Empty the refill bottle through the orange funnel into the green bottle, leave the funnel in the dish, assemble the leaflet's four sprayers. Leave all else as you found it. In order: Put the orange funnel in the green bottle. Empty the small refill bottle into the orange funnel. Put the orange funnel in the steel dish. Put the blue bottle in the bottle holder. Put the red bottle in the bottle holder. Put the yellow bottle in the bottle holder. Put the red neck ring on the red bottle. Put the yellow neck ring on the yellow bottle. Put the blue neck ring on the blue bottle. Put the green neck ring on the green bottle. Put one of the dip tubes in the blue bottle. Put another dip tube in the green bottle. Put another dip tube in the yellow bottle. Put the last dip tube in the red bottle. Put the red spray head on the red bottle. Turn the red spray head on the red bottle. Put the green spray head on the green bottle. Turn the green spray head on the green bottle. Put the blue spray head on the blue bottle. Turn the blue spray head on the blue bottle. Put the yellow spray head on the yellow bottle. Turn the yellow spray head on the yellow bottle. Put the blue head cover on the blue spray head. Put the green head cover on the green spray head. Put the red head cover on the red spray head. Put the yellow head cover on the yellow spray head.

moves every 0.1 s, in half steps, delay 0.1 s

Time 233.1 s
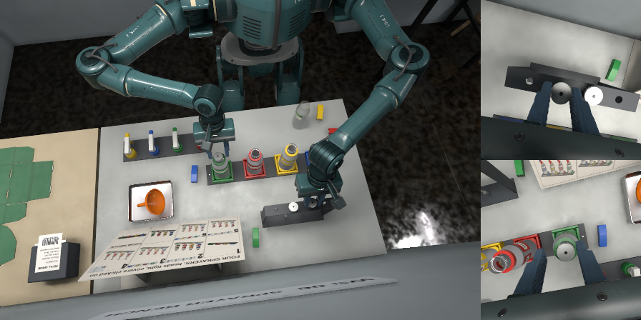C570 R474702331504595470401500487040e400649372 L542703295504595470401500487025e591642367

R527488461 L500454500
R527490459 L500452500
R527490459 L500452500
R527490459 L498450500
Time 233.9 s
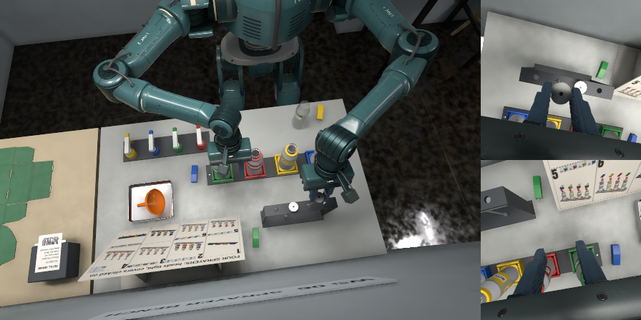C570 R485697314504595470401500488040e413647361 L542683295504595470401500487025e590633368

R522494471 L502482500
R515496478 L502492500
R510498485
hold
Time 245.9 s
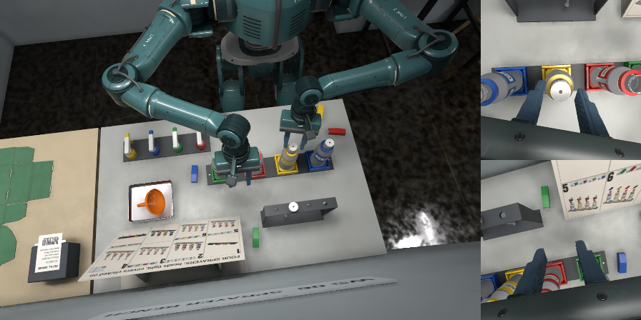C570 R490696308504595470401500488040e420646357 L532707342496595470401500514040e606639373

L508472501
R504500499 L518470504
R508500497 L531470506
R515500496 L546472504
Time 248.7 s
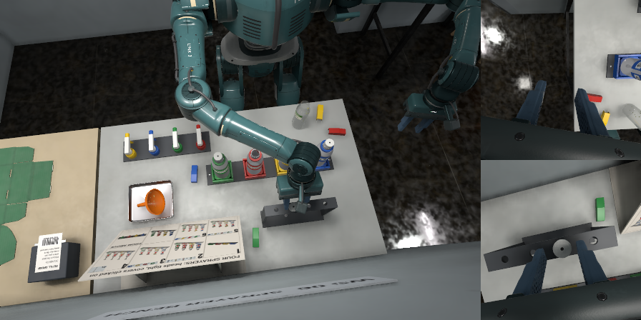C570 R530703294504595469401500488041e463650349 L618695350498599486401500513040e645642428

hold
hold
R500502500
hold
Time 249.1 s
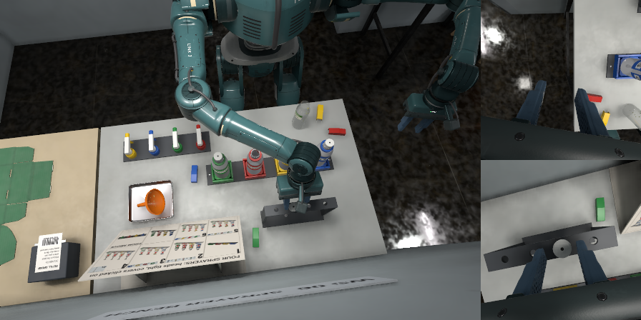C570 R530703294504595469401500488041e463650349 L617695350498599486401500513040e645642428

R500504500
R500506498
R500508498
R500510500
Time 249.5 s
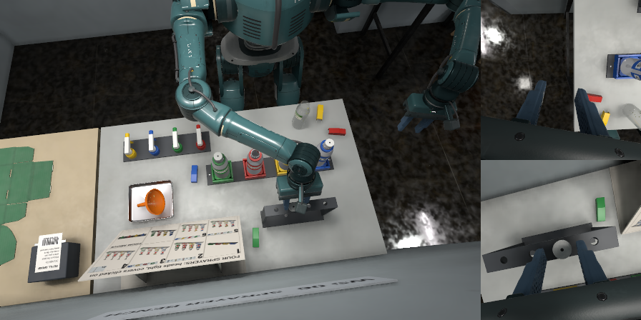C570 R530704293504595469401500488041e463650349 L617695350498599486401500513040e645642428

R500510500
R498508498500500500503
R498508498
R500508500500500500496
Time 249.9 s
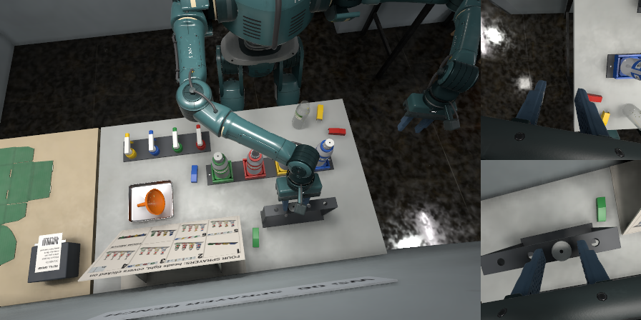C570 R530706293504595469401500488044e463651349 L617695350498599486401500513040e645642428

R500508500
R500508500
R500508500
R500508500
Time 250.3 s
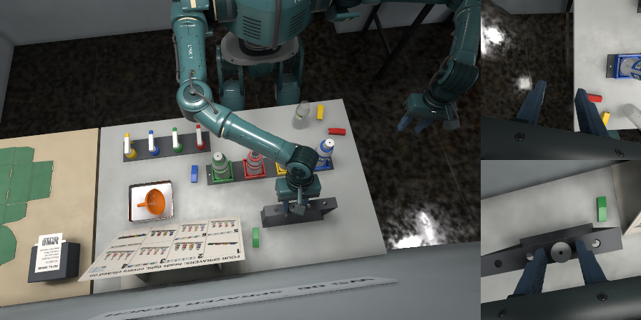C570 R530708293504595469401500488040e463652349 L617695350498599486401500513040e645642428

R500508502
R500508502500500500503
R500506500
R500504500500500500496
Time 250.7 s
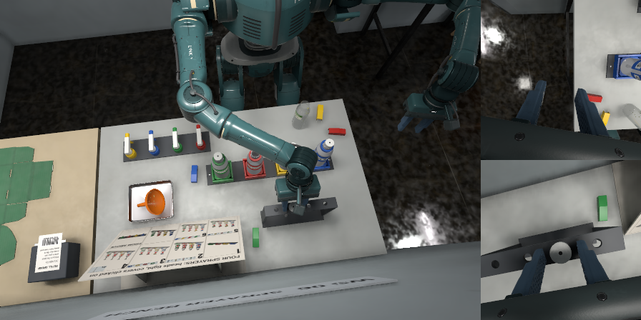C570 R530710293504595469401500488043e463653349 L617695350498599486401500513040e645642428

hold
hold
hold
hold
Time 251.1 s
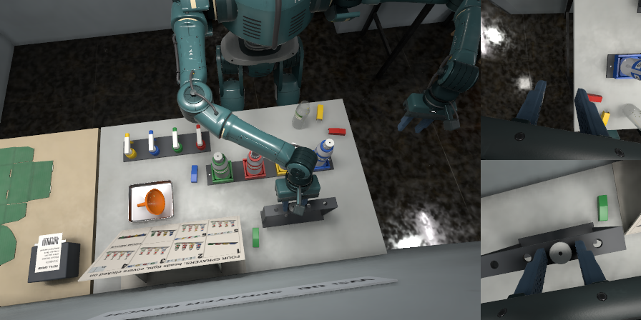C570 R530710293504595469401500488039e463653349 L617695350498599486401500513040e645642428

hold
R500498498500500500496
hold
R500500500500500500496
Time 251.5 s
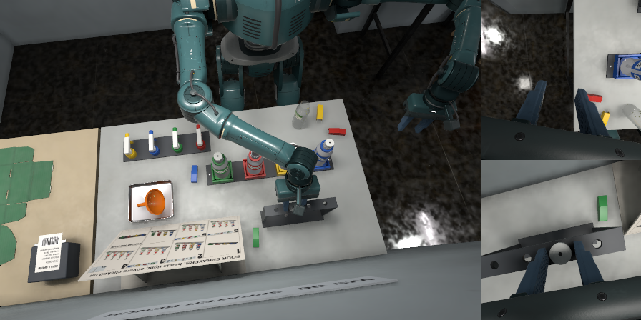C570 R530710293504595469401500488035e463653349 L617695350498599486401500513040e645642428

hold
R500500500500500500496
hold
R500500500500500500496
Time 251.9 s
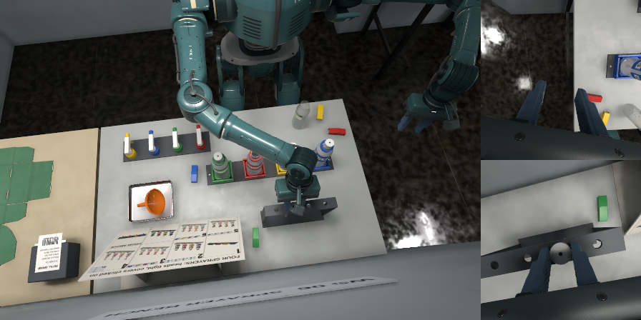C570 R530710293504595469401500488028e463653349 L617695350498599486401500513040e645642428

hold
hold
R500500500500500500496
hold
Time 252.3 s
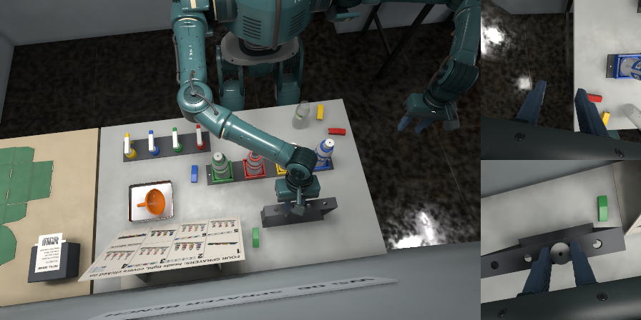C570 R530710293504595469401500488026e463653349 L617695350498599486401500513040e645642428

hold
hold
hold
hold
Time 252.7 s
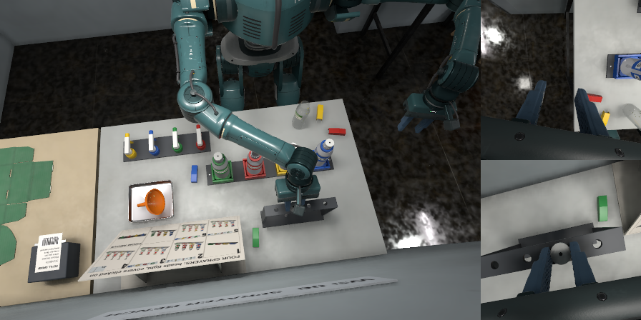C570 R530710293504595469401500488026e463653349 L617695350498599486401500513040e645642428

R500496500
R502492500
R502486500
R500480502
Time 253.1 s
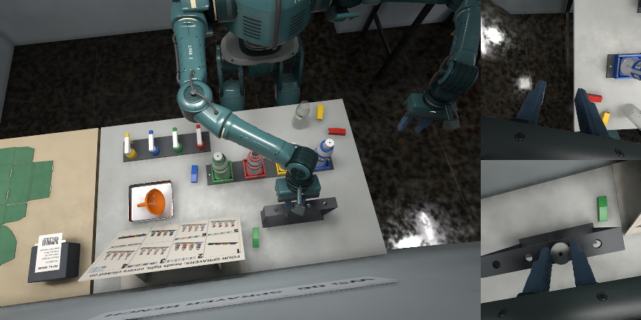C570 R530709293504595469401500488026e463653349 L617695350498599486401500513040e645642428

R500474502
R498468500
R498462500
R498454500
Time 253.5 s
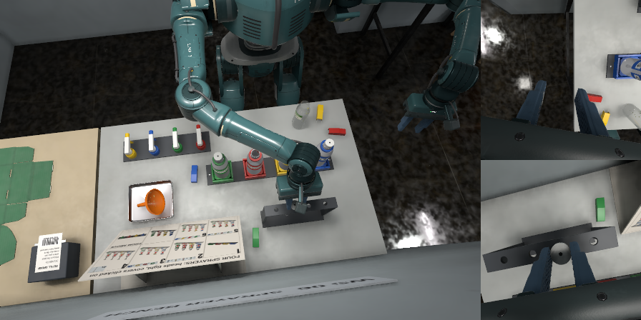C570 R530703293504595469401500488026e463650349 L617695350498599486401500513040e645642428

R500452500
R498450500
R498452498
R500450498
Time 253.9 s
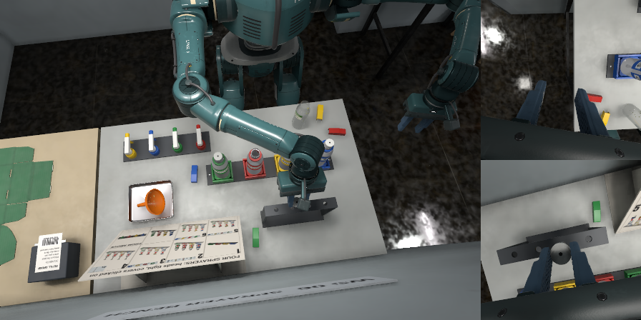C570 R529692293504595469401500488026e463645349 L617695350498599486401500513040e645642428

R502454500
R502456500
R500462500
R500472500
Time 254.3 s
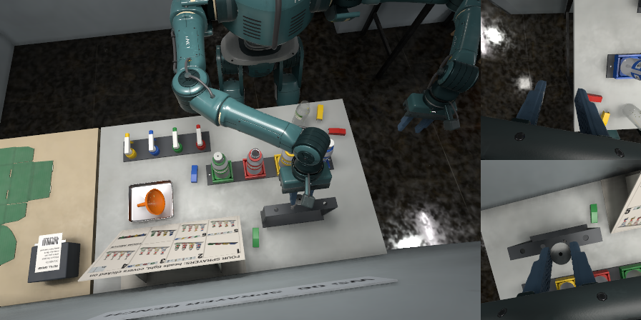C570 R529683293504595469401500488026e464640349 L617695350498599486401500513040e645642428

R500484500
hold
hold
hold
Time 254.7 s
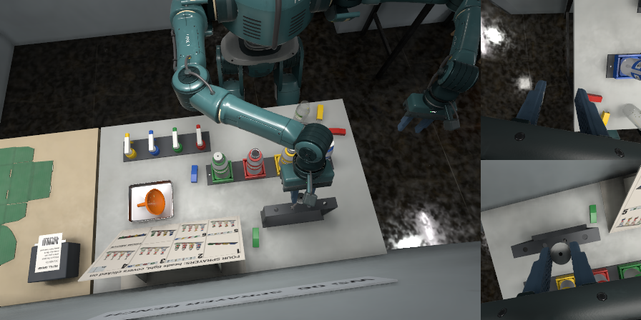C570 R529680293504595469401500487026e464638350 L617695350498599486401500513040e645642428

hold
R500498500
R500494498
R502490498
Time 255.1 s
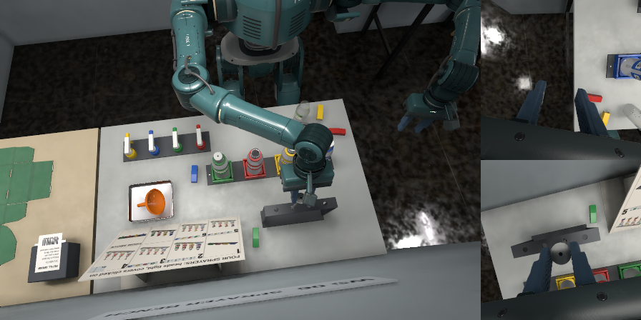C570 R529680293504595469401500488026e464638350 L617695350498599486401500513040e645642428

R502490500
R500490500
R498490500
R498488500
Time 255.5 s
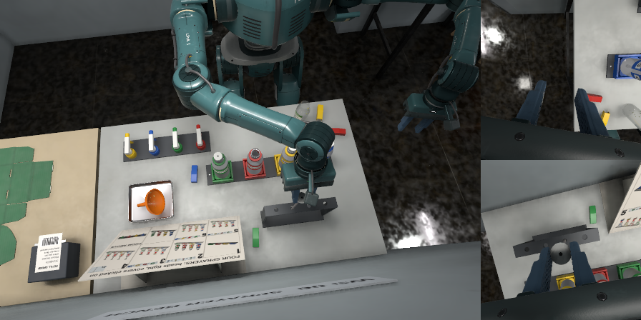C570 R530677293504595469401500488026e465637350 L617695350498599486401500513040e645642428

R500488500
R502490500
R502490500
R500488500
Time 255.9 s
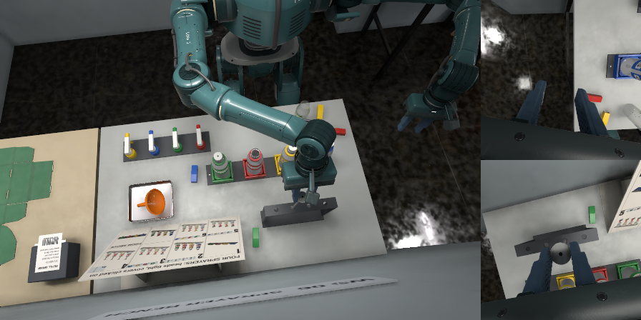C570 R530675293504595469401500488026e465636350 L617695350498599486401500513040e645642428

R500488502
R500490502
R500490500
R500488500
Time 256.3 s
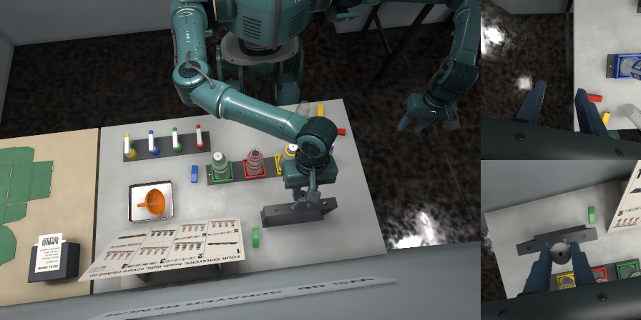C570 R529673293504595469401500488026e465635350 L617695350498599486401500513040e645642428

R500488500
R500488500
R500490500
R500494500
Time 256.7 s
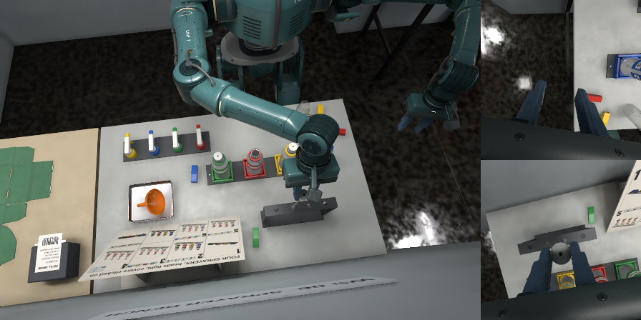C570 R530670293504595469401500487026e466633351 L617695350498599486401500513040e645642428

R500496500
hold
hold
hold
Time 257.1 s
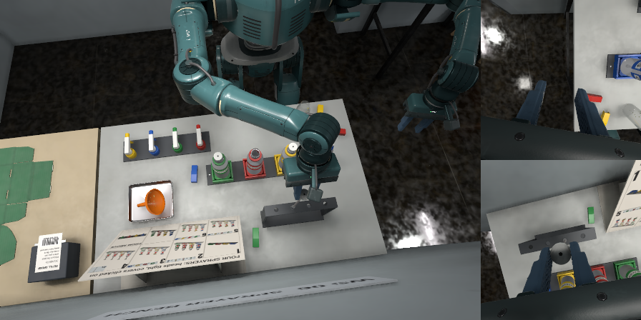C570 R530669293504595469401500487026e466633351 L617695350498599486401500513040e645642428

R500498500
R500496500
R500490498
R498486500
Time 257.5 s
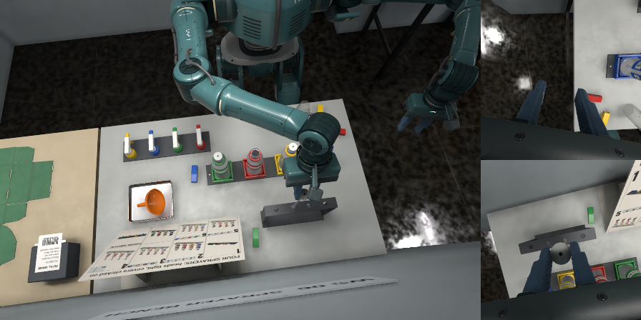C570 R530669293504595469401500488026e466633351 L617695350498599486401500513040e645642428

R495484505500498500500
R493484511
R488484519500496500500
R483484526500496500500
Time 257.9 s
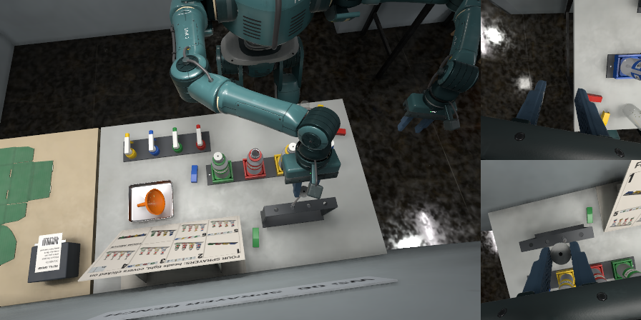C570 R528665295504595469401500486026e465631351 L617695350498599486401500513040e645642428

R475488535500494500500
R472494543502492500500
R472498547502492500500
R470500548502492500500
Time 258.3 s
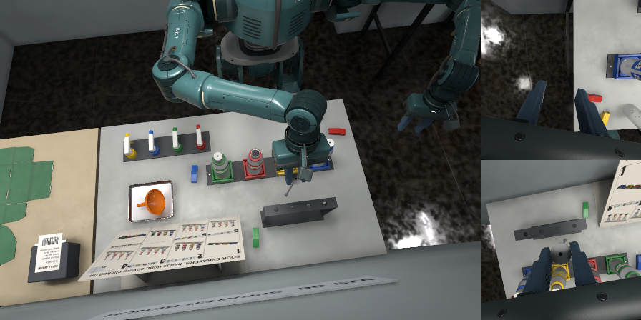C570 R523663302506595469402500481026e456630351 L617695350498599486401500513040e645642428

R469500552502492500500
R469500554502492500500
R469500554500490500500
R469502552500490500500
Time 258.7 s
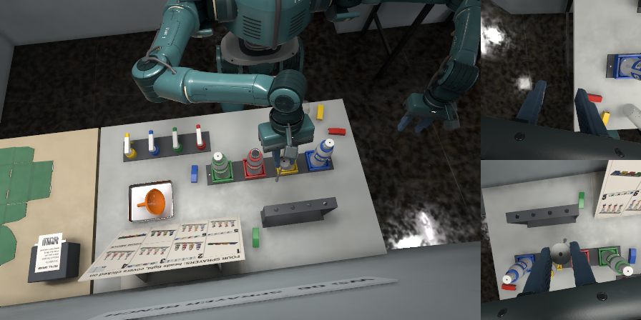C570 R517663314508595470403500476026e444631351 L617695350498599486401500513040e645642428

R469500552502492500500
R471498551502492500500
R469498550502490500500
R467502550500492500500
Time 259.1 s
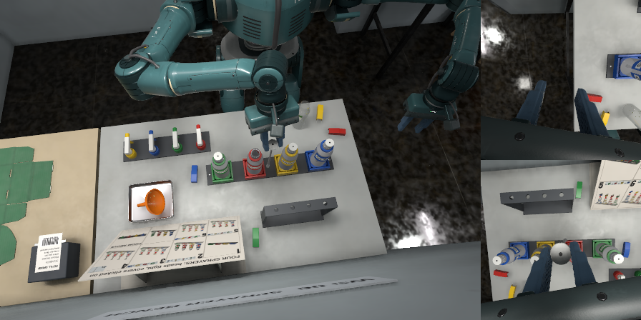C570 R510663325510595470405500469026e435632353 L617695350498599486401500513040e645642428

R470504548500492500500
R474504543502492500500
R480506534502494500500
R485510524
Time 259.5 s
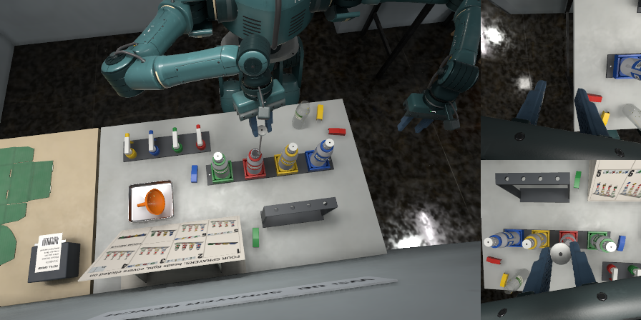C570 R504664334512595471407501463026e426633356 L617695350498599486401500513040e645642428

R490510517500498500500
R495508509
R498506504
R500506500e498496502
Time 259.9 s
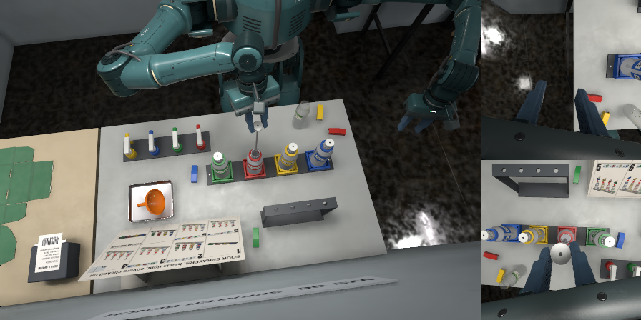C570 R502666338512595471407501462026e423634357 L617695350498599486401500513040e645642428

hold
hold
hold
R500502500
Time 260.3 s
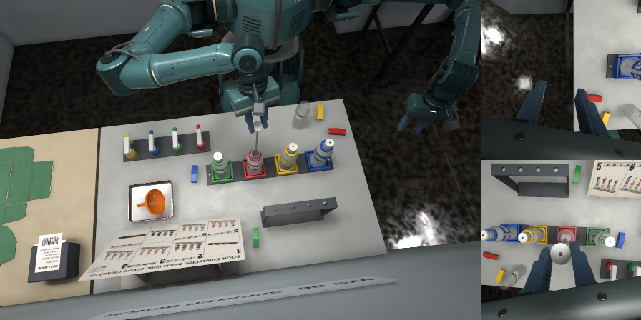C570 R502666338512595471407501462026e423634357 L617695350498599486401500513040e645642428

R500504500
R500508500
R500512500
R500518500
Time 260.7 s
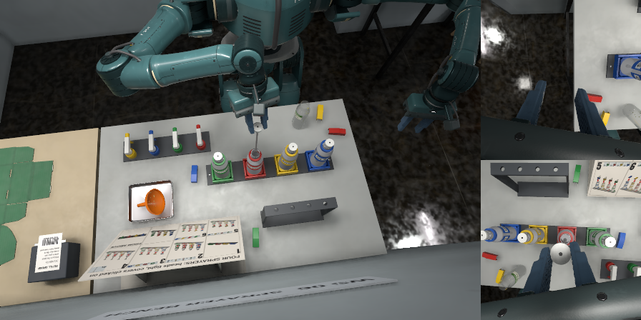C570 R502667338512595471407500462026e423634357 L617695350498599486401500513040e645642428

R500524500
R500528500
R500532500
R498538500
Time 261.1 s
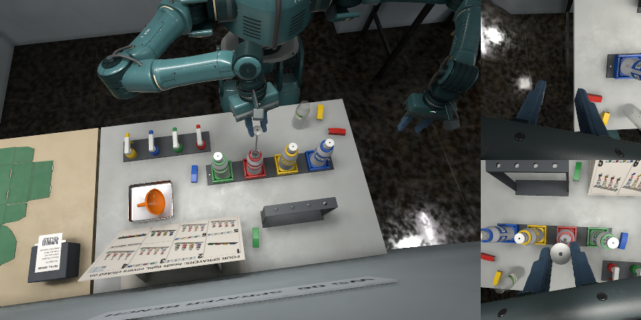C570 R502673338512595471407501462026e422637357 L617695350498599486401500513040e645642428

R498542498
R500546500
R502548502
R504550502
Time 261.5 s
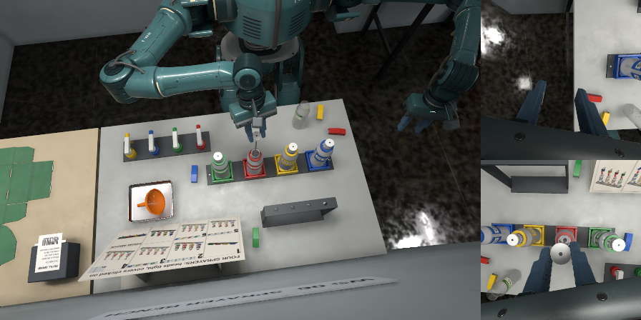C570 R502682338512595471407501462026e421641357 L617695350498599486401500513040e645642428

R502550500
R502550500
R498550500
R498550502
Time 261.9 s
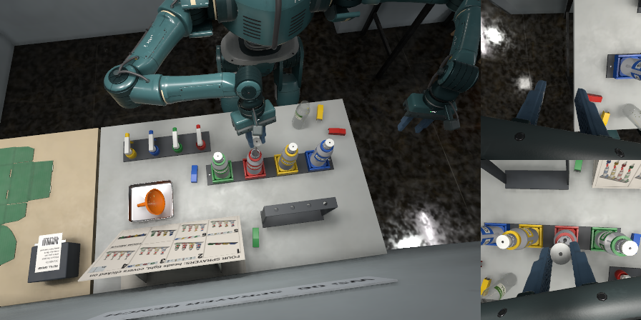C570 R503693338512595471407500462026e421647357 L617695350498599486401500513040e645642428

R498550502
R500546500
R500538500e498512502
R500526500
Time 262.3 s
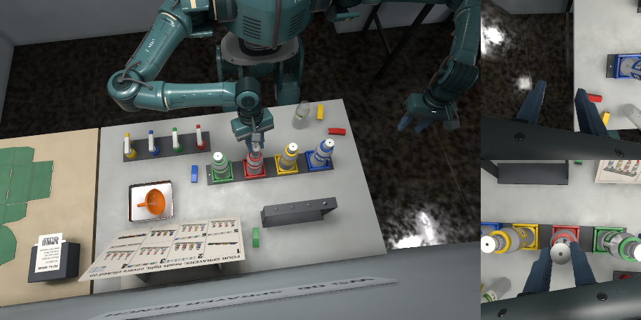C570 R502703338512595471407500462026e420652357 L617695350498599486401500513040e645642428

R500516500
hold
R500502500
hold
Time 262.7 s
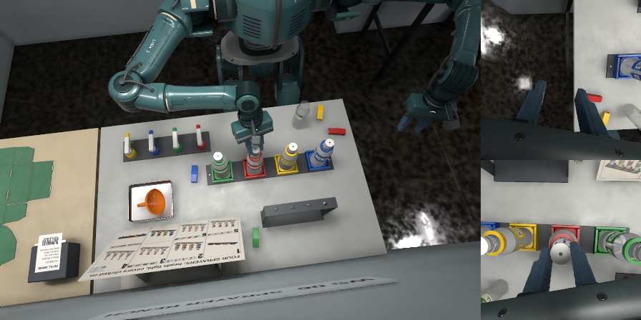C570 R502706338512595471407500462026e420653357 L617695350498599486401500513040e645642428

hold
R500500500
R500502500
R500504500
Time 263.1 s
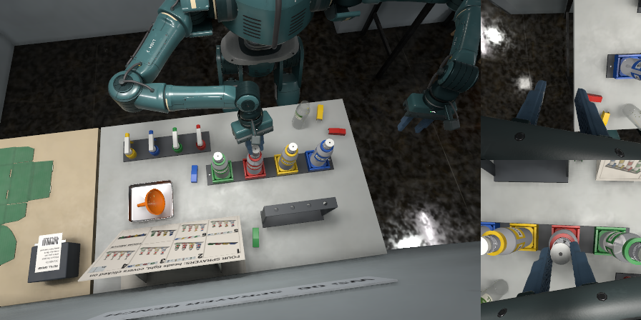C570 R502706338512595471407501462026e420653357 L617695350498599486401500513040e645642428

R502506498
R502506498
R502506498
R500504498
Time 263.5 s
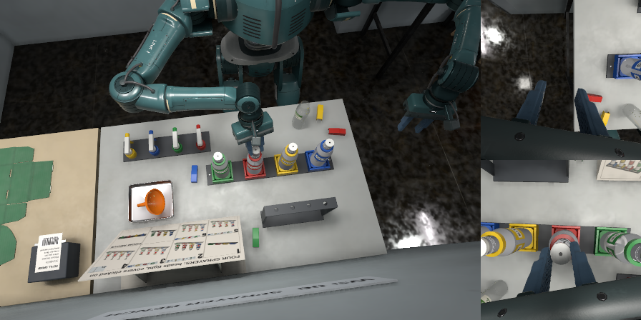C570 R503707338512595471407501462026e421654357 L617695350498599486401500513040e645642428

R500506500
R500508500
R500508500
R500506500
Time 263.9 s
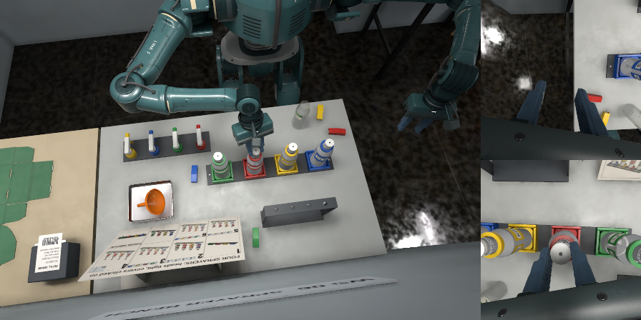C570 R503708337512595471407501462026e421655357 L617695350498599486401500513040e645642428

R500506500
R500506500
R500508500
R500500500
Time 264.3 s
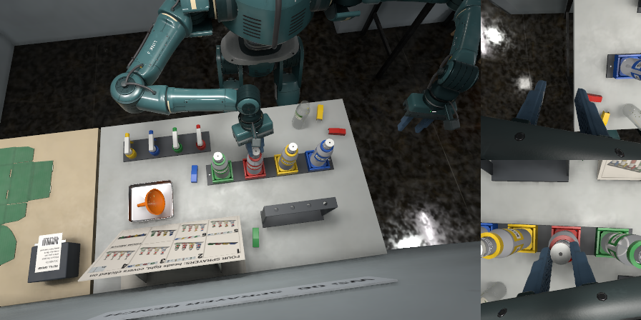C570 R503709337512595471407500462026e421655357 L617695350498599486401500513040e645642428

hold
hold
hold
hold
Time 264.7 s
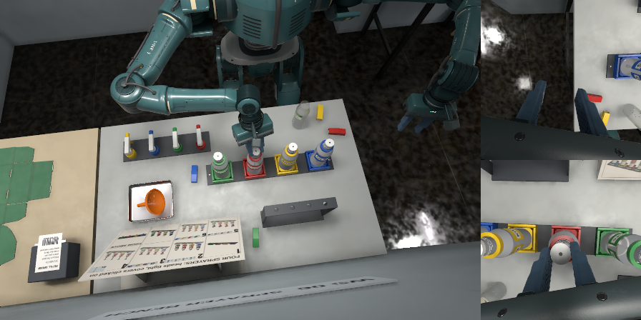C570 R503709337512595471407501462026e421655357 L617695350498599486401500513040e645642428

hold
R500500500500500500515
hold
hold
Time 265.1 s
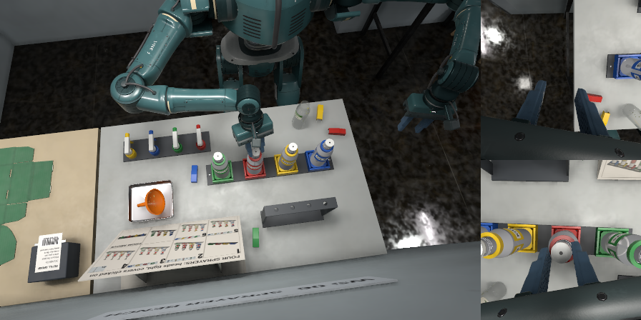C570 R503709337512595471407500462033e421655357 L617695350498599486401500513040e645642428

hold
hold
hold
R500498500
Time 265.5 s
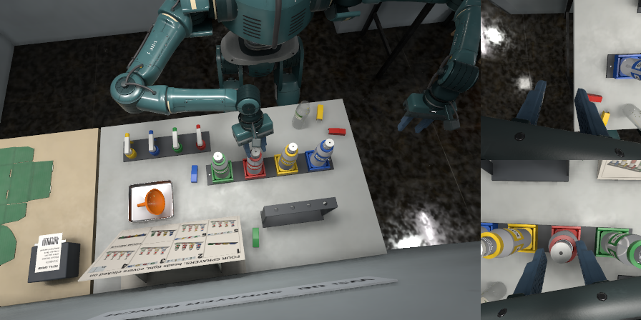C570 R503709337512595471407501462041e421655357 L617695350498599486401500513040e645642428

R500494500
R500486500
R498480500
R496472501
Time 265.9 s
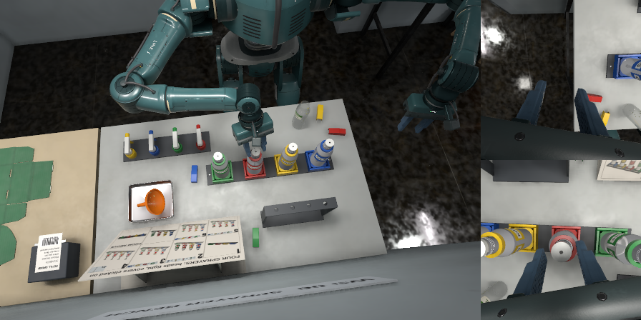C570 R503707337512595471407500462041e421654357 L617695350498599486401500513040e645642428

R494470501502500500500
R485474506504502502500
R472480511506504503500
R458486517508506503500
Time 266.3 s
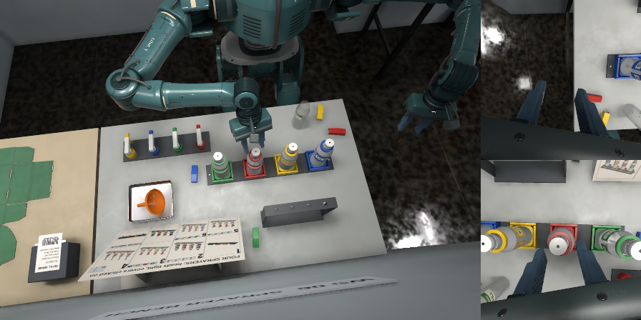C570 R500702338511596473407500463041e419652358 L617695350498599486401500513040e645642428

R445492521510508503500
R434496528512510504500
R427498533514510504500
R423502534514510504500
